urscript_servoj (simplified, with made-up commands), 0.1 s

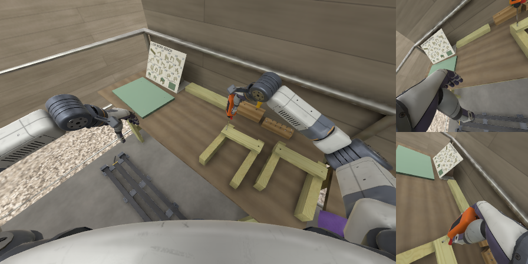R joints 55 42 -51 106 44 -74 45, 614 -161 256, 7 13 -99, 99 13 9, 38, tips 13 17 128, 21 70 129, 2 69 125, -10 42 58, -22 41 53. L joints 38 74 -39 129 60 -67 36, 470 284 253, 0 0 -100, -96 26 0, 81, tips 15 1 125, 21 -95 125, 4 -95 126, -12 -96 122, -27 -94 107. Torso joints 740. Base. Head 0 52. Camera 125 0 684, 62 0 -79, 0 -100 0
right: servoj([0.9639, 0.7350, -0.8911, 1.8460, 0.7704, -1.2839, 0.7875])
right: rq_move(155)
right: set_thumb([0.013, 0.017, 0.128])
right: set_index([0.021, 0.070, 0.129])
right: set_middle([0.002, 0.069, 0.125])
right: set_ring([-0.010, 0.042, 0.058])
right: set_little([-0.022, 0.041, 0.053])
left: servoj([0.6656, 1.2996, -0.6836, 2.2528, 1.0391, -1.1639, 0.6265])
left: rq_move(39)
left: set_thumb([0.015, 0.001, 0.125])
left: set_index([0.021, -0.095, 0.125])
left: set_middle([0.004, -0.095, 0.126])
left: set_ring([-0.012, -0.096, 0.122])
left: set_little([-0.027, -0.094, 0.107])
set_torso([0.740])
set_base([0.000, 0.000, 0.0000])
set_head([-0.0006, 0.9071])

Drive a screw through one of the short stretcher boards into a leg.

right: servoj([0.9619, 0.7342, -0.8923, 1.8434, 0.7704, -1.2828, 0.7870])
right: rq_move(197)
right: set_thumb([0.014, 0.038, 0.125])
right: set_index([0.021, 0.063, 0.128])
right: set_middle([0.004, 0.053, 0.118])
left: set_middle([0.004, -0.096, 0.125])
left: set_little([-0.028, -0.095, 0.107])
set_base([0.000, 0.000, -0.0001])
set_head([-0.0029, 0.9071])
